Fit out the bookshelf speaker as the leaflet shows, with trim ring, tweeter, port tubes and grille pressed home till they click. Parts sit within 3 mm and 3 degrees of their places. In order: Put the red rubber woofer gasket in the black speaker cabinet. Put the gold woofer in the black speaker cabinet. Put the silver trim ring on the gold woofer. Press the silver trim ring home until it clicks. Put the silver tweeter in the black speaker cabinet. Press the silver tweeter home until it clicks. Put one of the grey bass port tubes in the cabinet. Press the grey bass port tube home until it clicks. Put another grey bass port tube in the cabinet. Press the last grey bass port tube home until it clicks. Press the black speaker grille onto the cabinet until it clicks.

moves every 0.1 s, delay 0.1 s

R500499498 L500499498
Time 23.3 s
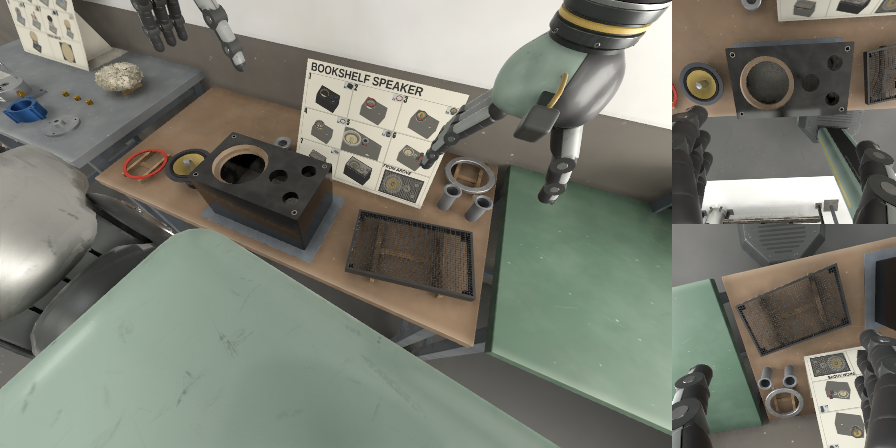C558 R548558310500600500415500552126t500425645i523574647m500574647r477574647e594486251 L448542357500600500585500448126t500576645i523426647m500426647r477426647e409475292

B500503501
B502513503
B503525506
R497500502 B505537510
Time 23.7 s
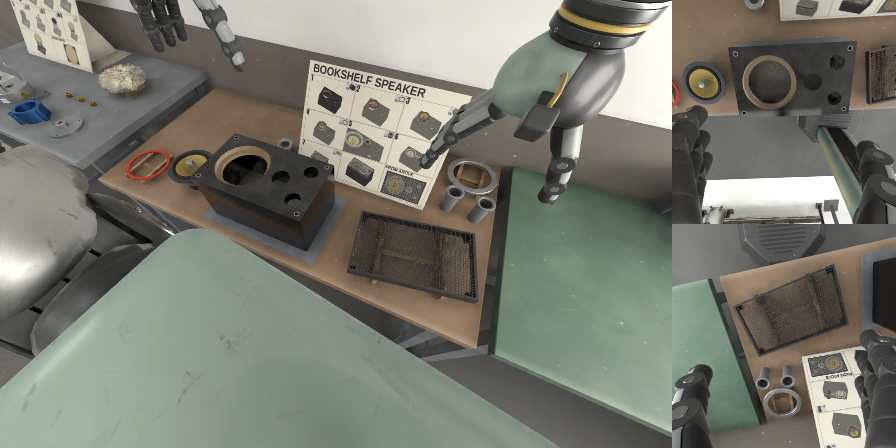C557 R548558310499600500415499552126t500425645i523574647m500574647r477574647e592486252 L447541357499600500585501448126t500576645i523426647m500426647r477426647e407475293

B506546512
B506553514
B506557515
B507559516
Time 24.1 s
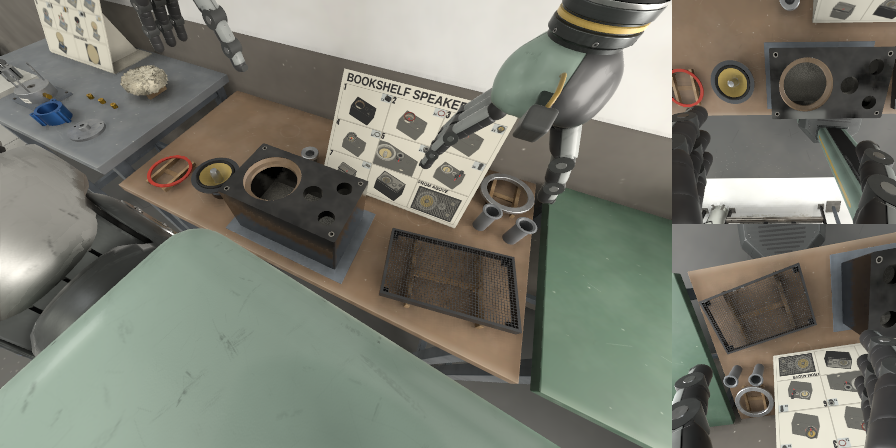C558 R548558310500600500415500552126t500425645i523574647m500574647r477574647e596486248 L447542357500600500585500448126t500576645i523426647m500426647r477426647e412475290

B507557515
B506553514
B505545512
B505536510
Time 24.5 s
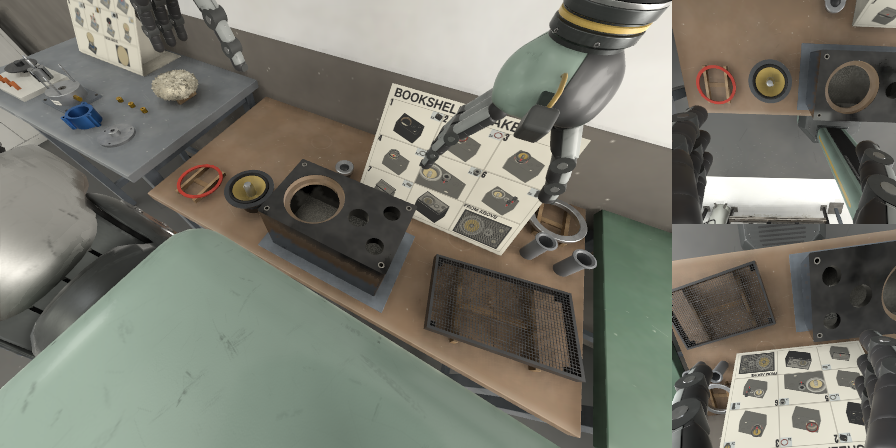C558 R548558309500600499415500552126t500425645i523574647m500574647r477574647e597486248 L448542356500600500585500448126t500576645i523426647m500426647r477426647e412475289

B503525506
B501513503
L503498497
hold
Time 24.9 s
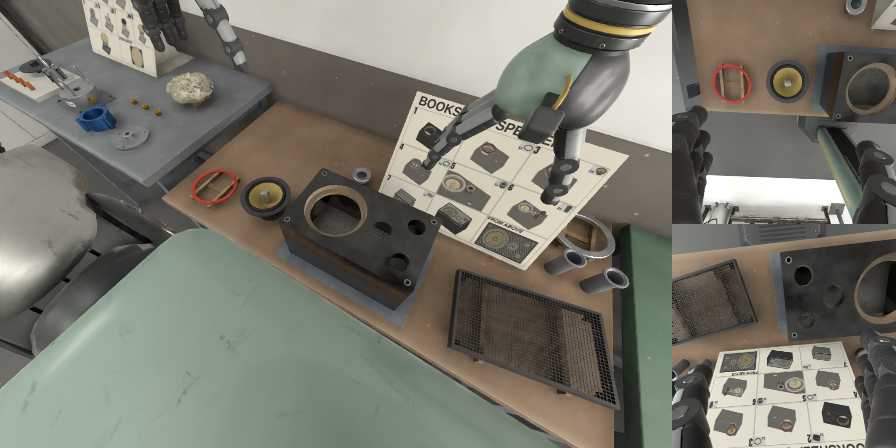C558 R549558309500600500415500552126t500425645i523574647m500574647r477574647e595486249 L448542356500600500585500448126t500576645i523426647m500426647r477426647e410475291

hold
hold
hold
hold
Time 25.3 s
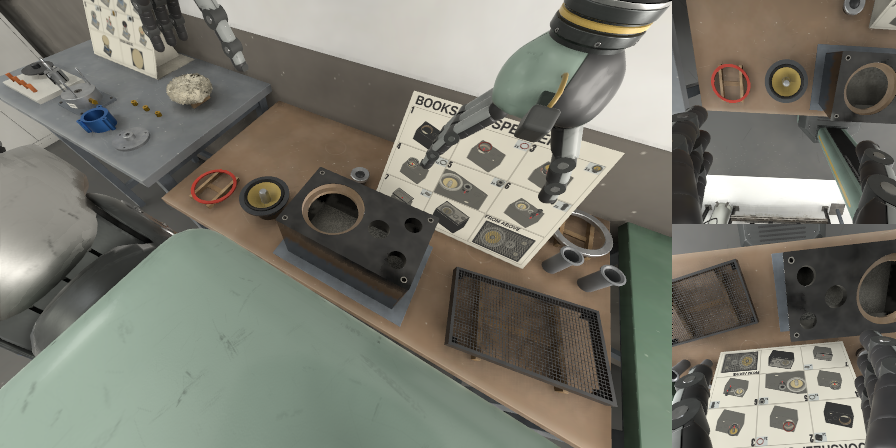C558 R548558310500600500415500552126t500425645i523574647m500574647r477574647e594486251 L447542357500600500585500448126t500576645i523426647m500426647r477426647e409475292

hold
hold
hold
hold
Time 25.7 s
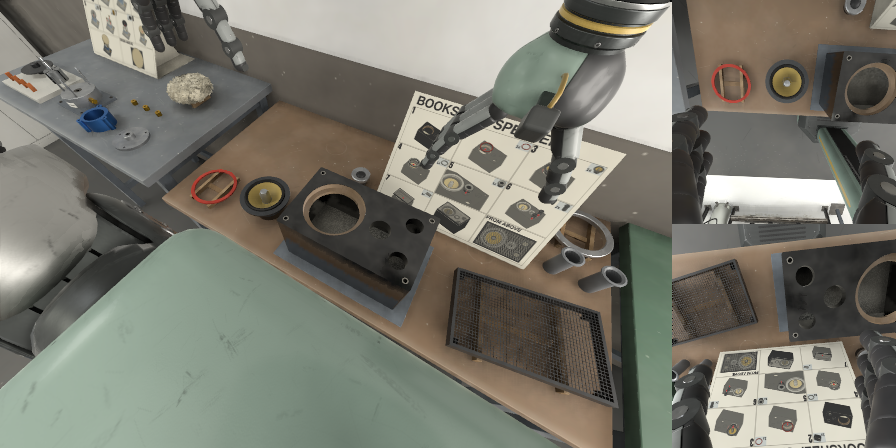C558 R548558310500600500415500552126t500425645i523574647m500574647r477574647e594486251 L448542357500600500585500448126t500576645i523426647m500426647r477426647e409475292

Lr500498499
Lr500490495
Lr500486493
Lr500480489
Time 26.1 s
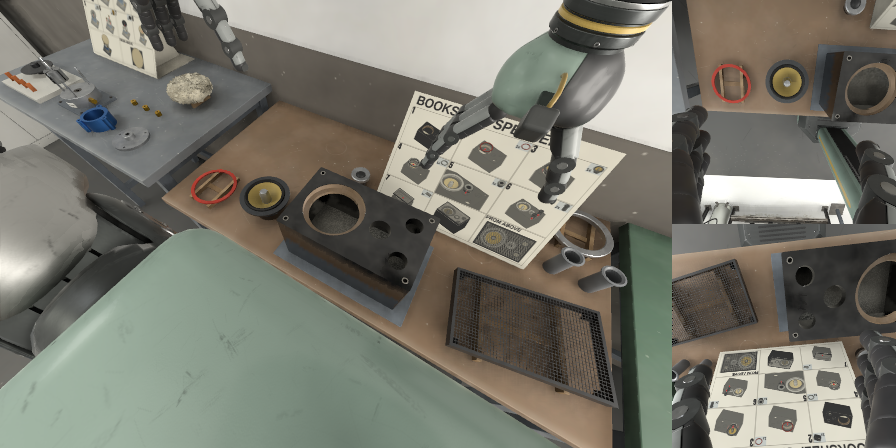C558 R548558310500600500415500552126t500425645i523574647m500574647r477574647e594486251 L447542357500600500585500448126t500576645i523426647m500426647r477421644e409475292

Lr500484491
Lr500487491
Lr500491492
hold
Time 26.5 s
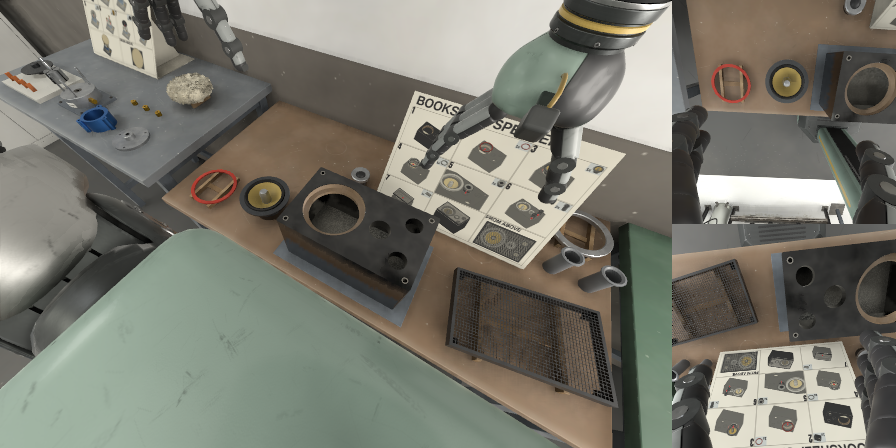C558 R548558310500600500415500552126t500425645i523574647m500574647r477574647e594486251 L448542357500600500585500448126t500576645i523426647m500426647r477403634e409475292

hold
L500500499t500496500i500504500m500504500
L498501499500498500500t500493500i500508500m500508500
L496505500500496500500t500490500i500510500m500510500r500499500
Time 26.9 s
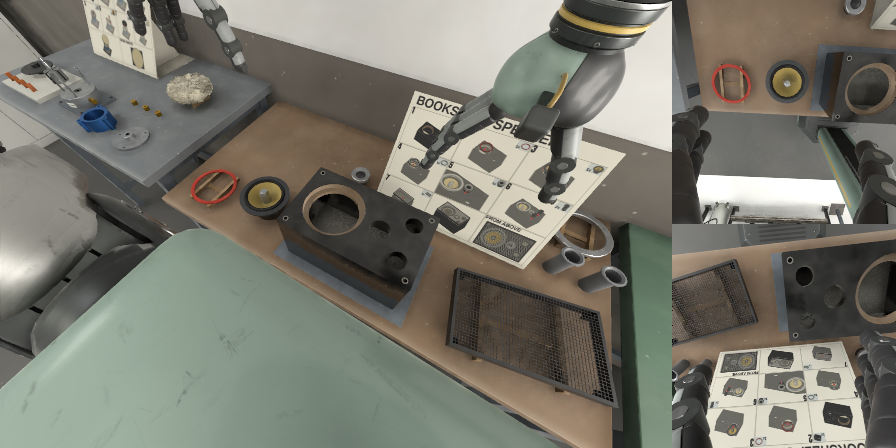C558 R548558310500600500415500552126t500425645i523574647m500574647r477574647e594486251 L447542357500600500585500448126t500574645i523428647m500428647r477398629e409475292

L494508501500495500500t500489500i500510500m500510500e496503502
L491511503500493500500t500490500i500510500m500510500e497502500
L489514504500490500500t500492500i500511500m500511500e495504501
L486518505501488500500t500494500i500511500m500511500
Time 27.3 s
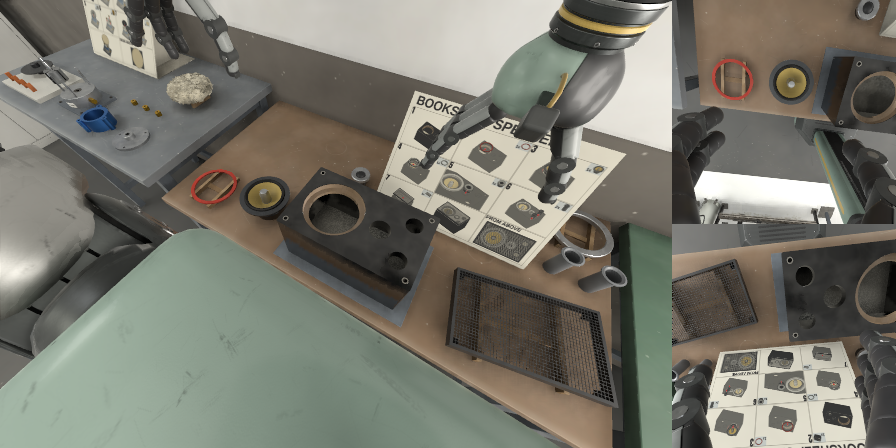C558 R548558310500600500415500552126t500425645i523574647m500574647r477574647e594486251 L444546358500600499590500457104t500562646i523441647m500441647r477397629e407476292

L482522506501485500500t500494500i500511500m500511500
L479524506500484500500t500494499i500511500m500511500e490507504
L479525506500483500500t500493499i500504500m500504500e492506503
L480524506501483501500t500492499i500504500m500504500
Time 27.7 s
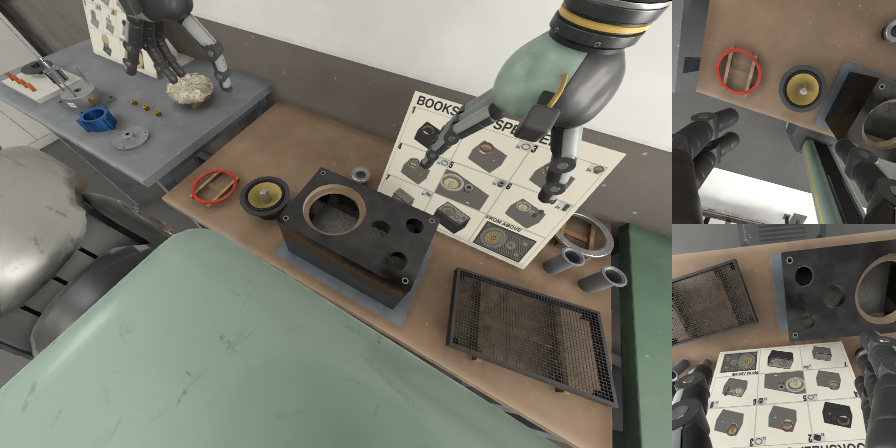C558 R548558310500600500415500552126t500425645i523574647m500574647r477574647e594486251 L436557362500600499598500478084t500555645i523454647m500454647r477397629e402480293

L481525506501483501500t500491500i500503500m500503500
L480525507500484500500t500501500i500501500m500501500
L479525507500484500500t500493500i500509499m500509499r500502502
L478524507501483500500t500501500i500501500m500501500r500501500e492511507
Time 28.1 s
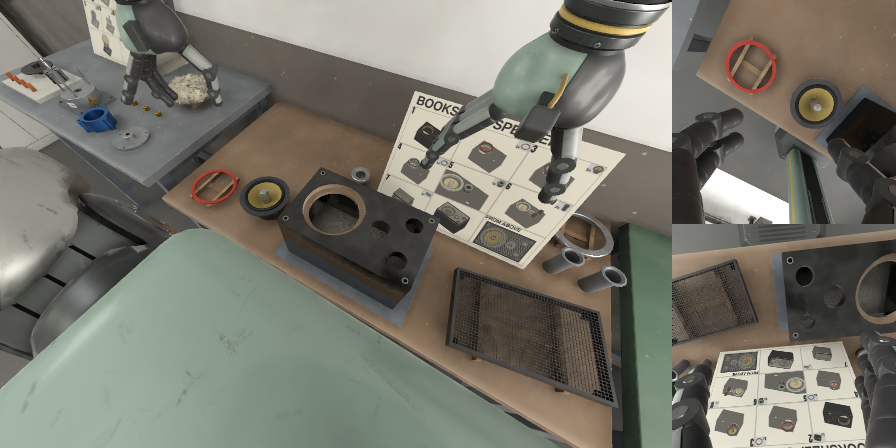C558 R548558310500600500415500552126t500425645i523574647m500574647r477574647e594486251 L426570366500600499600500507076t500550645i523457647m500457647r477397629e395488297

L478523507501483501500t500496500i500501500m500501500e497505504
L478523507501483501500i500499500m500499500r500499499e496507506
L479524507500483500500t500488499i500509499m500509499r500499499e491513509
L481525506500484500500t500499500i500499500m500499500r500496497
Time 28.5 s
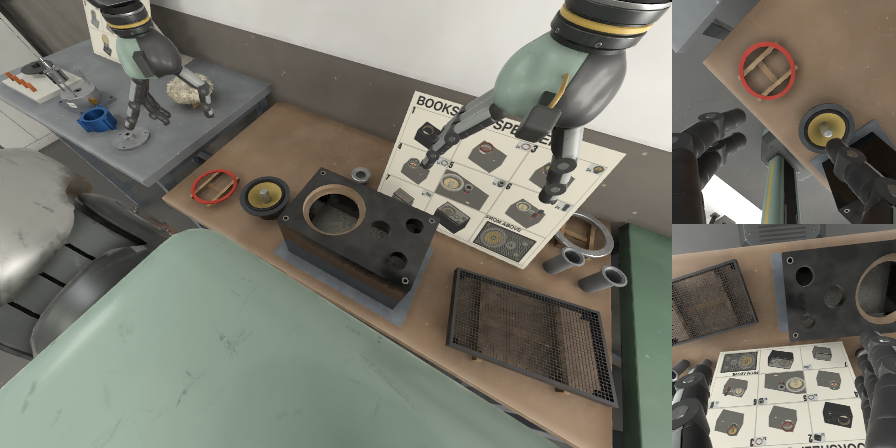C558 R548558310500600500415500552126t500425645i523574647m500574647r477574647e594486251 L417579369500600499596500529071t500547645i523459647m500459647r477401632e393490299

L483526505501484501500t500499500i500499500m500499500
L486527503501483501500t500502500i500495500m500495500
L491528502500483500500i500497500m500497500
L495531500500483500500
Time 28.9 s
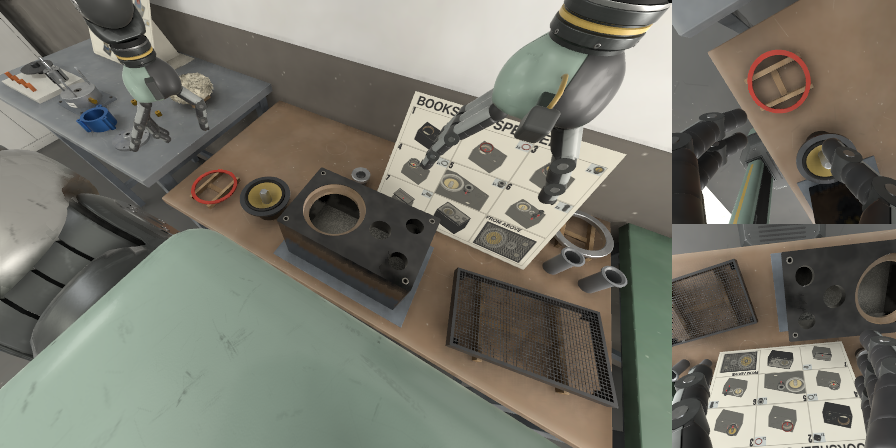C558 R548558310500600500415500552126t500425645i523574647m500574647r477574647e594486250 L410592372500600499585500553068t500544645i523459646m500459646r477398630e388497302

L498532499501484500500
L499532499501484500500
L499532499500484501500
L500529499500485501500
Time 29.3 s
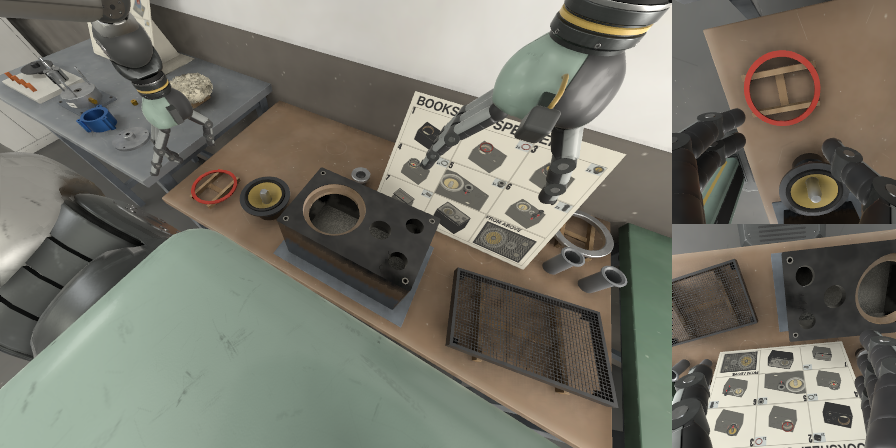C558 R548558310500600500415500552126t500425645i523574647m500574647r477574647e594486250 L409606372500600499569500572069t500544645i523458646m500458646r477397629e384506306

L502526499501487500500
L502521498501490500500
L501515498500492500500
L501510498500494500500
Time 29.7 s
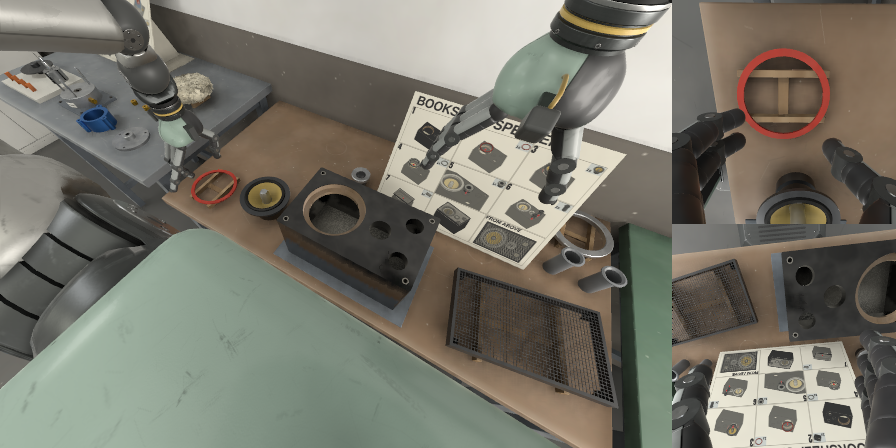C558 R548558309500600500415500552126t500425645i523574647m500574647r477574647e594486250 L409618372500600499554501584069t500544645i523458646m500458646r477397629e382514310

L501507499500497500500
L500504499500498500500
L500500499
hold
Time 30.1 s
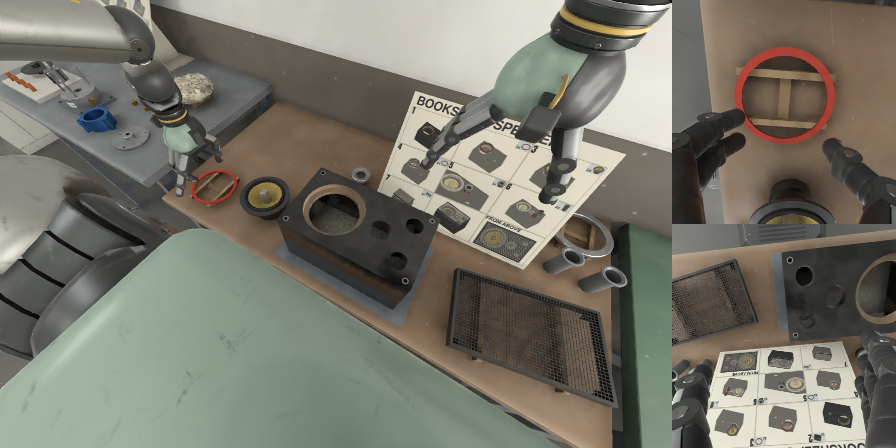C558 R548558309500600500415500552126t500425645i523574647m500574647r477574647e594486250 L409621372500600499550501586069t500544645i523458646m500458646r477397629e381516311

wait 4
L500498498
hold
hold
hold
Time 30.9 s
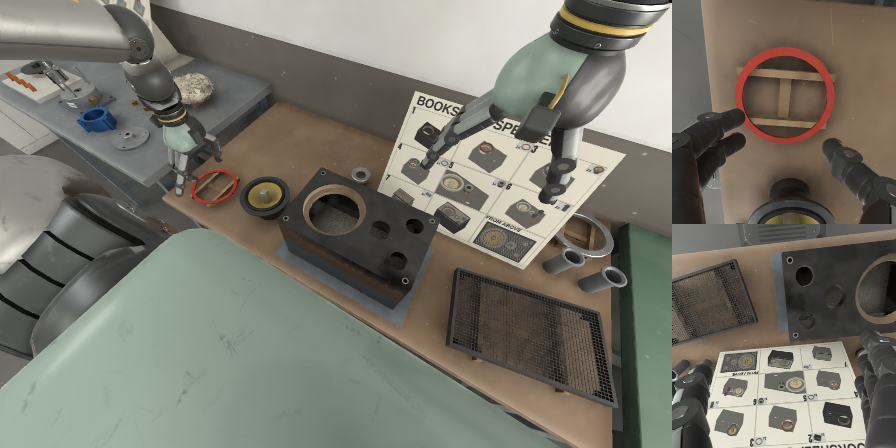C558 R548558309500600500415500552126t500425645i523574647m500574647r477574647e594486250 L409620372500600499551501586069t500544645i523458646m500458646r477397629e381516311

L500500498
L500501498
L500502499
L500504499
L500504498
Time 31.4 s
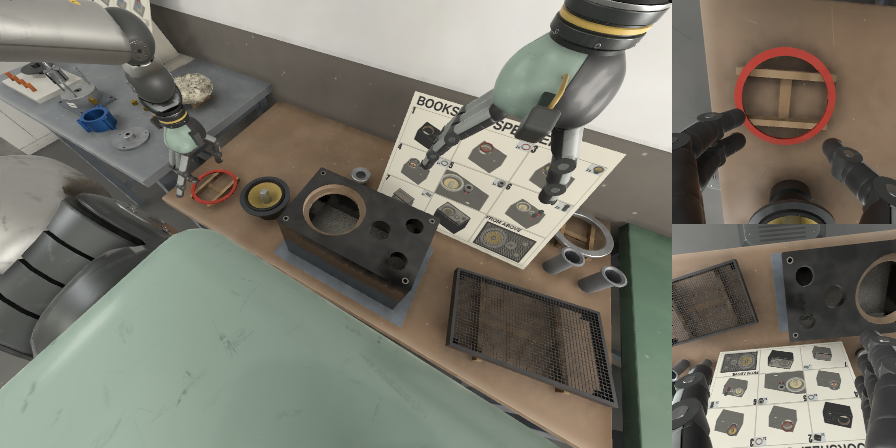C558 R548558309500600500415500552126t500425645i523574647m500574647r477574647e594486250 L409622372500600499551501586069t500544645i523458646m500458646r477397629e381517311

L499504497
L499504498
L500504498
L500505499
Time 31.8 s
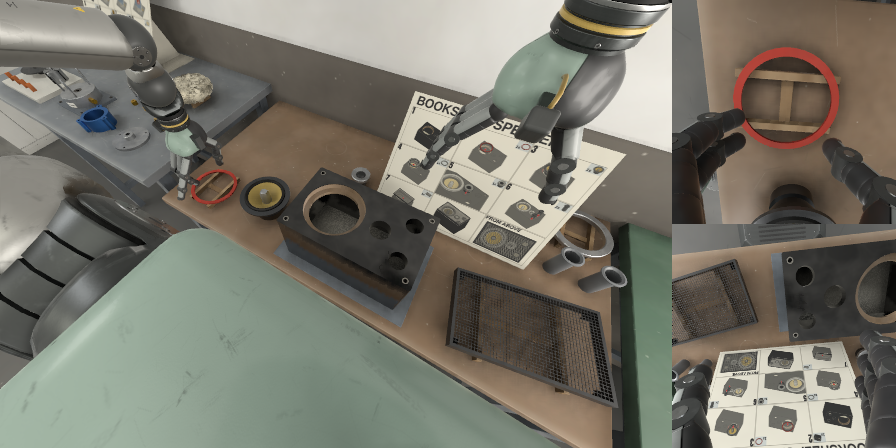C558 R548558309500600500415500552126t500425645i523574647m500574647r477574647e594486250 L409624372500600499551501586069t500544645i523458646m500458646r477397629e381517312

L500505499
L499504499
L499504499
L500504499
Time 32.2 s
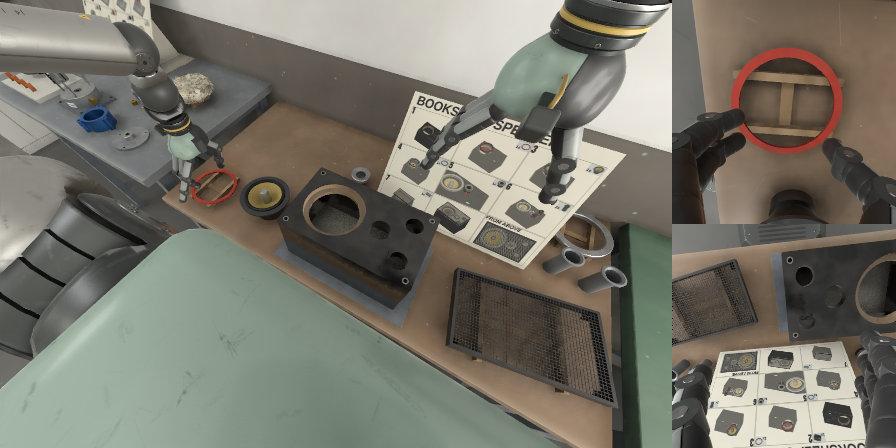C558 R548558309500600500415500552126t500425645i523574647m500574647r477574647e594486250 L409626372500600499551501586069t500544645i523458646m500458646r477397629e381519312

L500504498
L500505498
L500505499
L500505499
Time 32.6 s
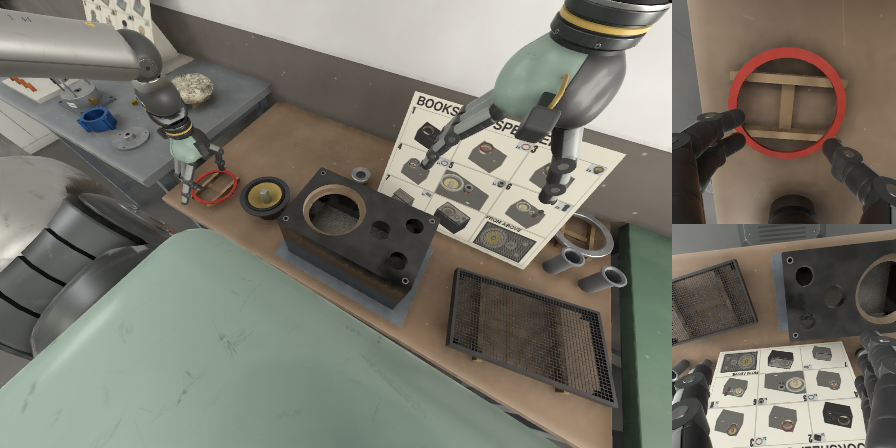C558 R548558309500600500415500552126t500425645i523574647m500574647r477574647e594486250 L409629372500600499551501586069t500544645i523458646m500458646r477397629e381520313

L500504499
L500505499501500501500
L500505499
L500505498
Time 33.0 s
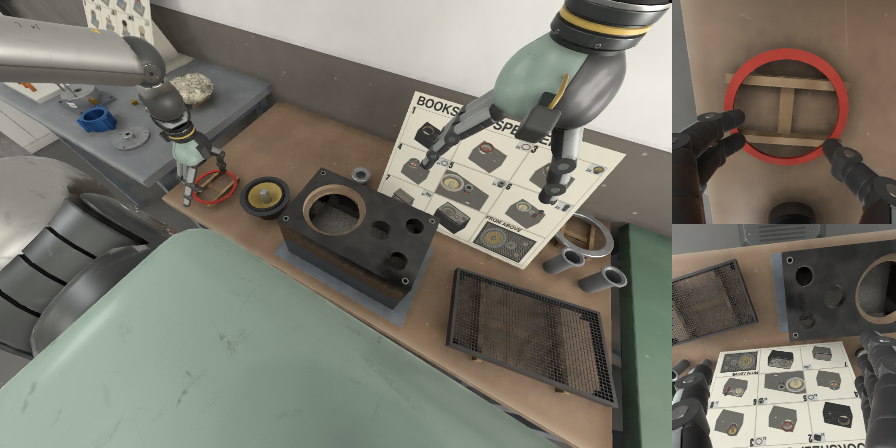C558 R548558309500600500415500552126t500425645i523574647m500574647r477574647e594486250 L409632372499600500551501586069t500544645i523458646m500458646r477397629e381522314

L500504499
L500505499
L500505499
L500505498
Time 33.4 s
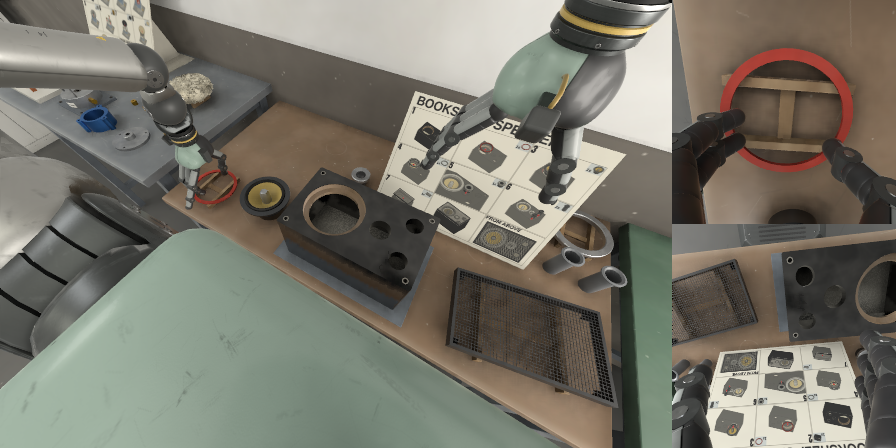C558 R548558309500600500415500552126t500425645i523574647m500574647r477574647e594486250 L408634372499600500551501586069t500544645i523458646m500458646r477397629e381523314

L501504498
L501504498
L500504499
L500505499
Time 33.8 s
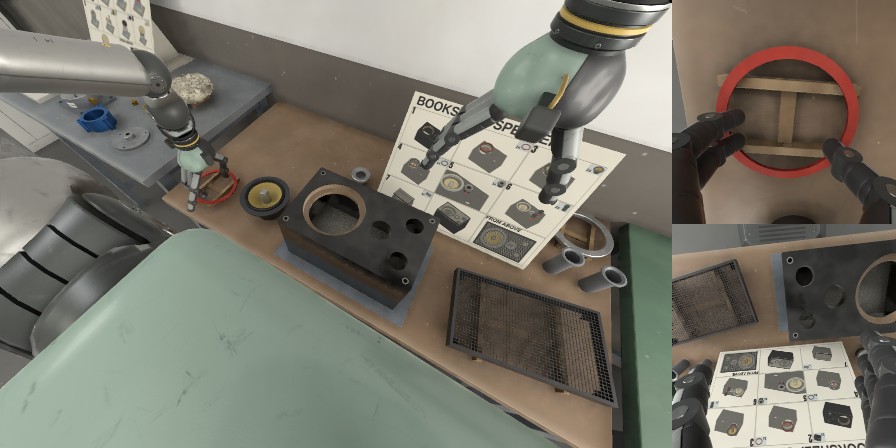C558 R548558309500600500415500552126t500425645i523574647m500574647r477574647e594486250 L409636372499600500551501586069t500544645i523458646m500458646r477397629e380524315

L500505498
L500505498
L500504498
L500504498
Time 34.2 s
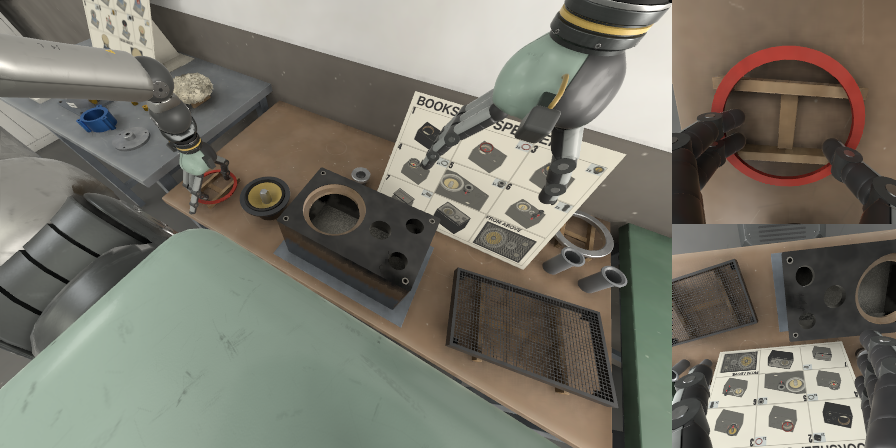C558 R548558309500600500415500552126t500425645i523574647m500574647r477574647e594486250 L408639372499600500551500586069t500544645i523458646m500458646r477397629e380526316

L500503499
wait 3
Lt500503500i500497500m500497500
Lt500505500i500495500m500495500
hold
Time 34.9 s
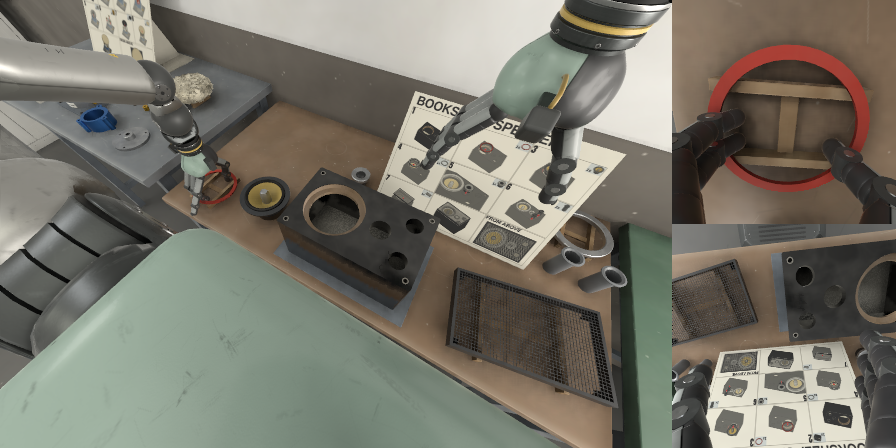C558 R548558309500600500415500552126t500425645i523574647m500574647r477574647e594486250 L408640372499600500551500586070t500545645i523457647m500457647r477397629e380527316

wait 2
Lt500503500m500497500
hold
Lt500504500i500498500m500496500
hold
Lt500505500m500495500
hold
Li500497500m500494500
Lt500506499
hold
Lt500507499i500497500m500493500
L500498498
L500495498t500508500i500496500
L500491499m500492499
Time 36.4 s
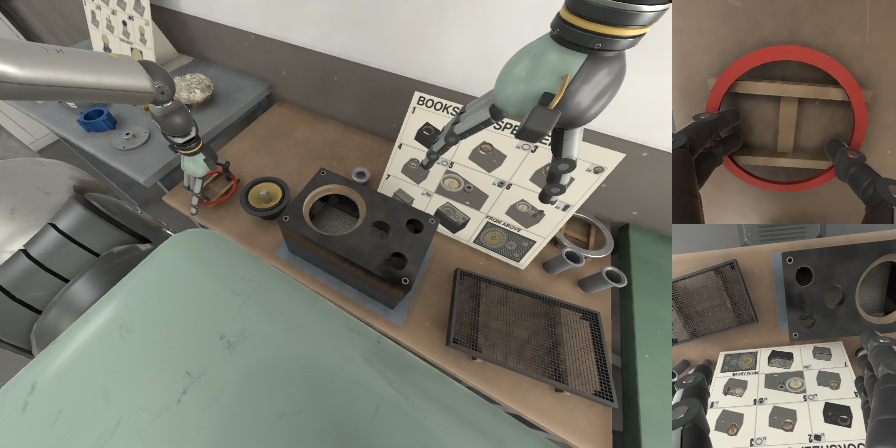C558 R548558309500600500415500552126t500425645i523574647m500574647r477574647e594486250 L408640372499600500551500586075t500547645i523454647m500455647r477397629e380527316

L499487499
L500485499m500493499
L500484499
L500485499
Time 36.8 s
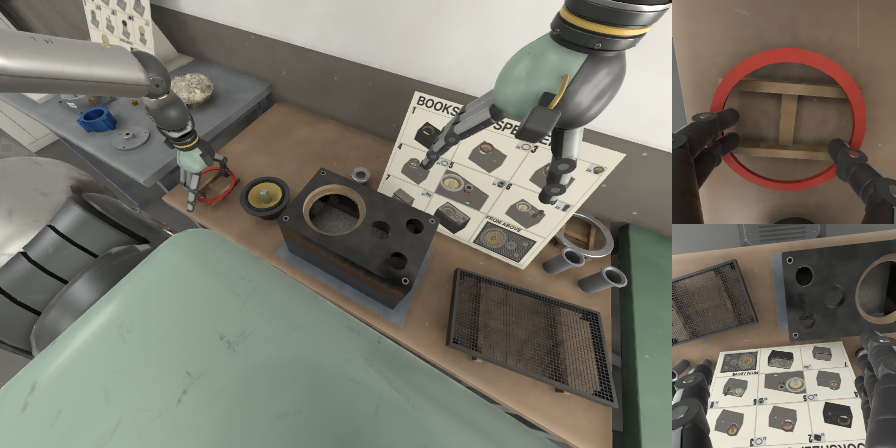C558 R548558309500600500415500552126t500425645i523574647m500574647r477574647e594486250 L408636372499600500551500586078t500548645i523453647m500453647r477397629e380524315

L501488499t500507500
L501492498t500507499
L500495499
Lm500492499
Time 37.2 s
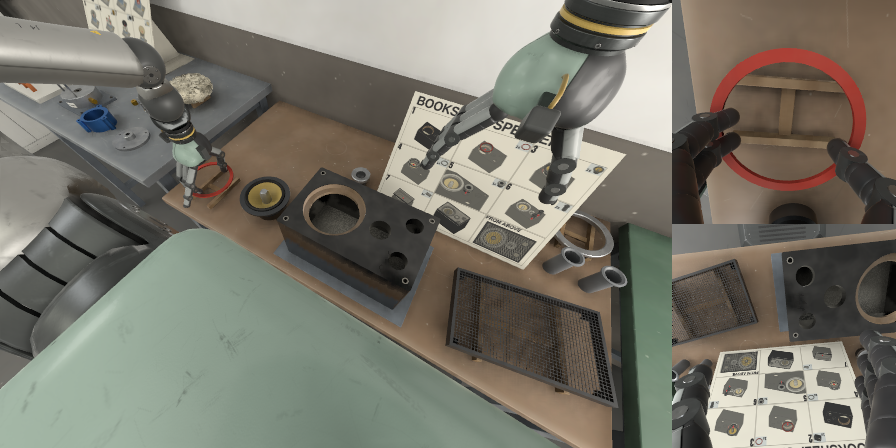C558 R548558309500600500415500552126t500425645i523574647m500574647r477574647e594486250 L408631372499600500551500586078t500548645i523453647m500453647r477397629e381521313

hold
hold
L500491498
L500484498t500508500m500492500
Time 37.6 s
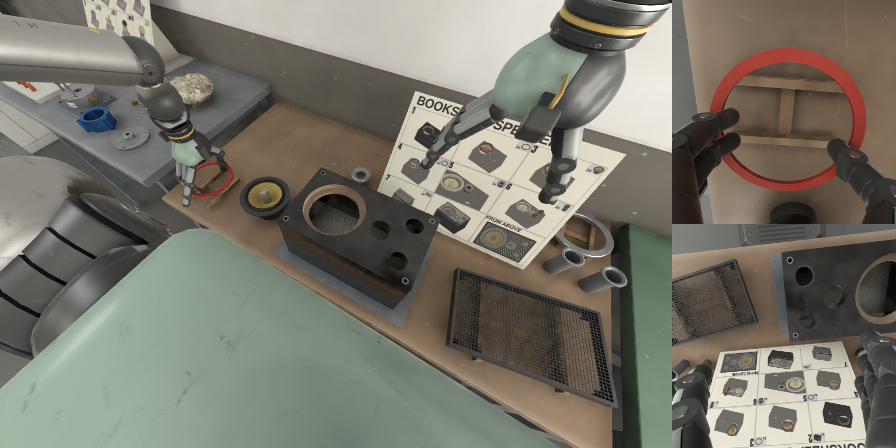C558 R548558309500600500415500552126t500425645i523574647m500574647r477574647e594486250 L408631372499600500551500586078t500548645i523453647m500453646r477397629e381521313

L500479498
L500478498
L500478499
L500481499t500508499
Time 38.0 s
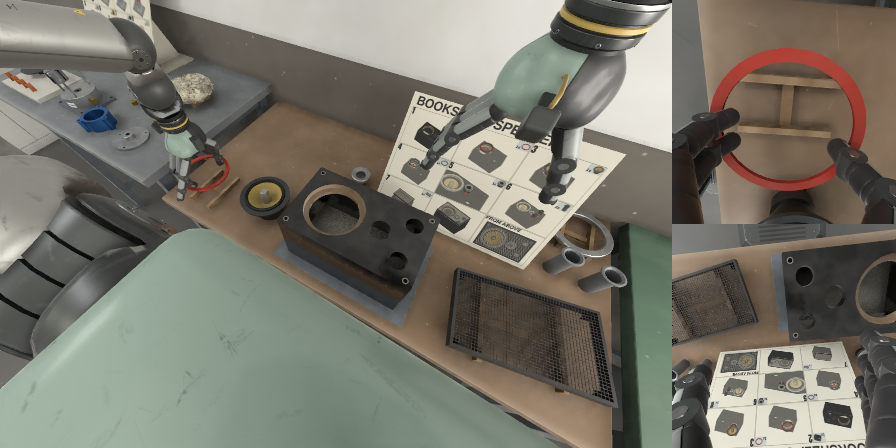C558 R548558309500600500415500552126t500425645i523574647m500574647r477574647e594486250 L408622372499600500551500586078t500549645i523453647m500453647r477397629e381515310

L501489498i500496499
Lm500491499
hold
hold
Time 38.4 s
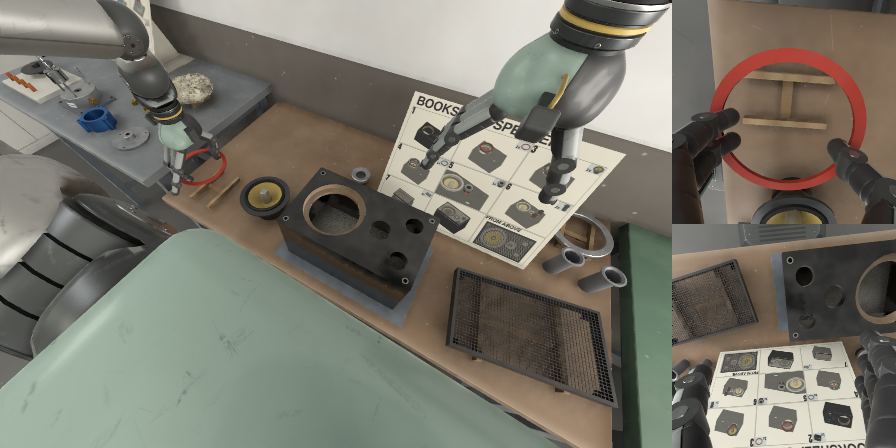C558 R548558310500600500415500552126t500425645i523574647m500574647r477574647e594486251 L408618372499600500551500586078t500549645i523453646m500453647r477397629e382514309

L501497499i500496500
L502495499t500509499
L502492499
L503489498
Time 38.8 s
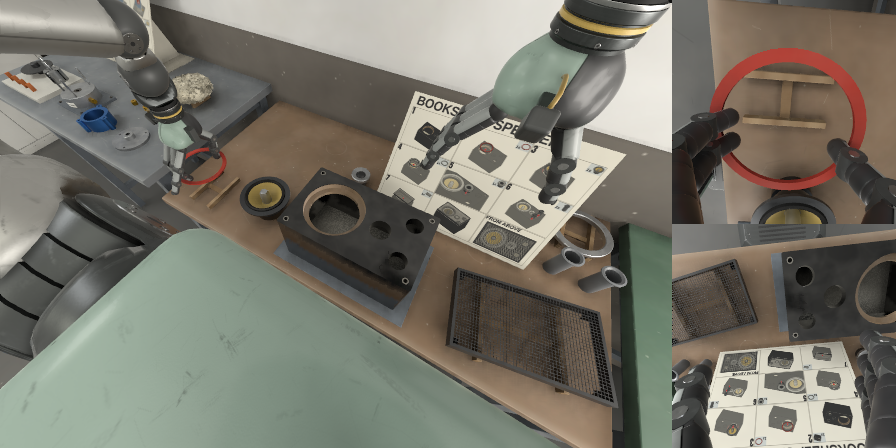C558 R548558309500600500415500552126t500425645i523574647m500574647r477574647e594486250 L409617372499600500551500586078t500548645i523453646m500453647r477397629e382513309

L504485498
L505481497
L507478496
L509476495m500490499
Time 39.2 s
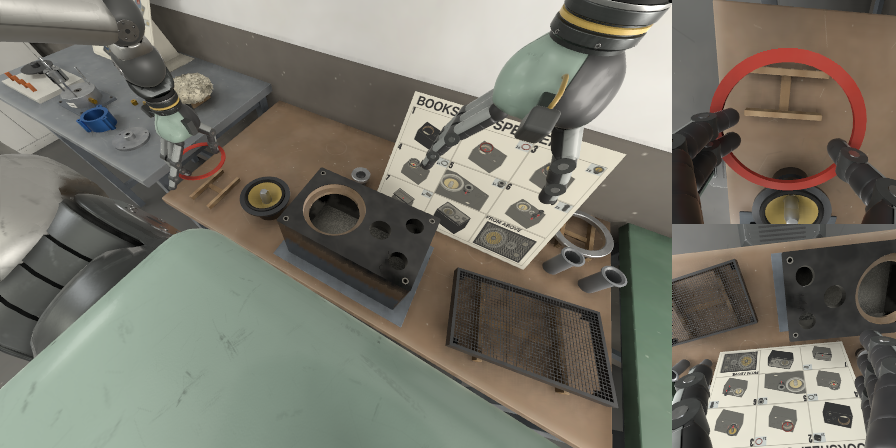C558 R548558309500600500415500552126t500425645i523574647m500574647r477574647e594486250 L410610371499600500551500586078t500549645i523453646m500453647r477397629e383509307

L508473495
L508468496i500496501e508481493
L511468495e513476493
L515472492e512480494
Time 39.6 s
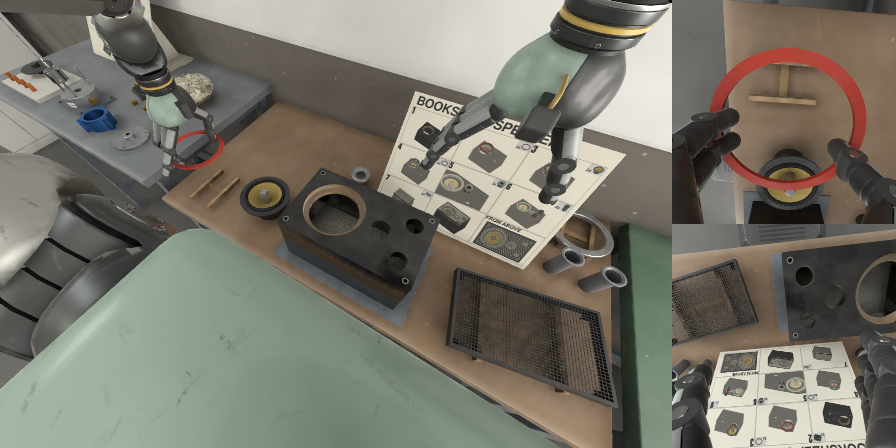C558 R548558309500600500415500552126t500425645i523574647m500574647r477574647e594486250 L414598370499600500550500586078t500548645i523453647m500453647r477397629e386501304

L521481489500501499500t500510499i500496500e506489496
L525488487e503495499
L528494485
L530498483i500496499
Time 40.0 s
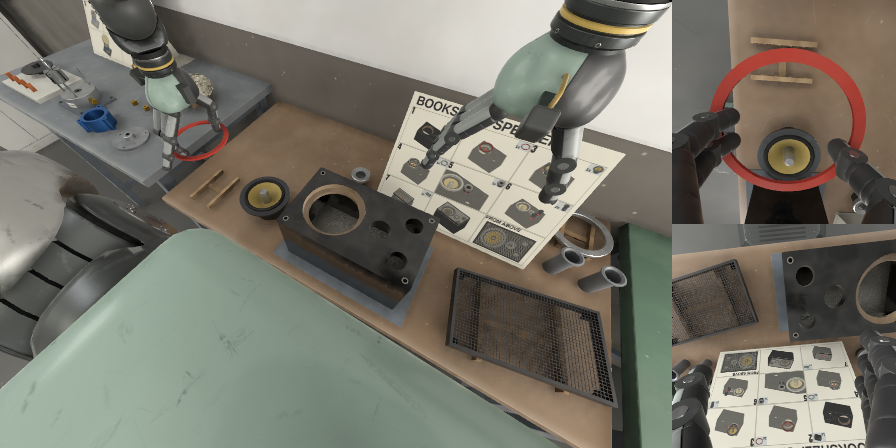C558 R548558310500600500415500552126t500425645i523574647m500574647r477574647e594486251 L422591366500600500551500586078t500548645i523453647m500453647r477397629e387498302

L532499483
L534499483
L533500484m500489499
L531501485
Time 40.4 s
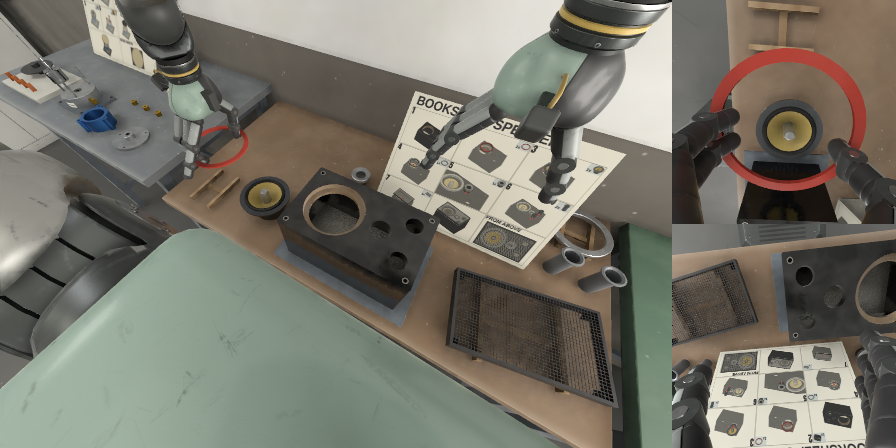C558 R548558310500600500415500552126t500425645i523574647m500574647r477574647e594486251 L436591359500600500551500586078t500549645i523453647m500453647r477397629e389498304

L531500484
L532498483
L533498482
L534499481
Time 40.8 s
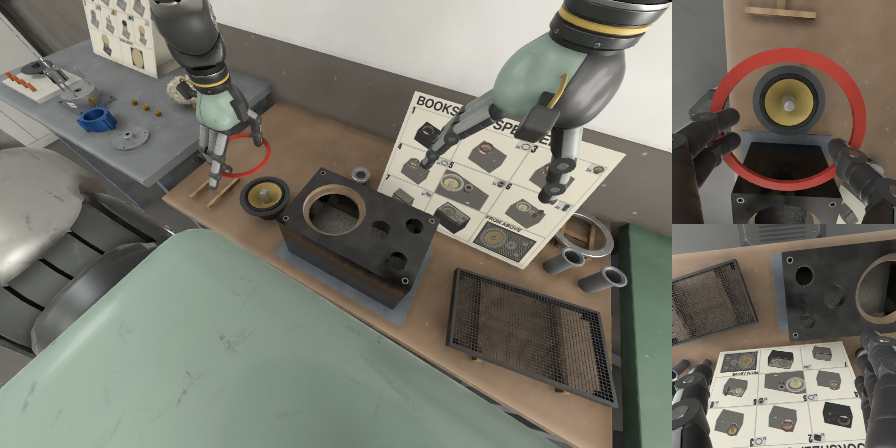C558 R548558310500600500415500552126t500425645i523574647m500574647r477574647e594486251 L451591352500600500551500586078t500549645i523453647m500453647r477397629e395495310

L533499482t500511498i500495499e517495514
L533499483e518495515
L532500482
L533500481t500511499i500495500m500488499
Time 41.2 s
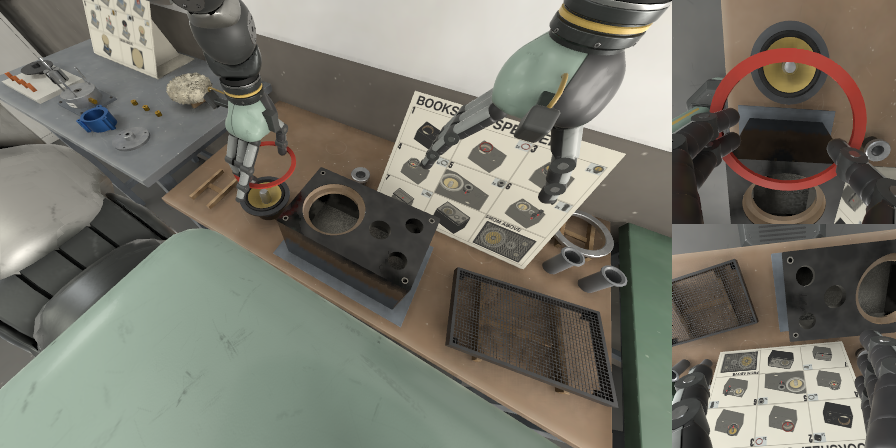C558 R548558310500600500415500552126t500425645i523574647m500574647r477574647e594486251 L464591346499600500551500586078t500549645i523453646m500453647r477397629e400493314

L533499480
L533499480e525494513
L532500482e521503520
L530500485e521508523
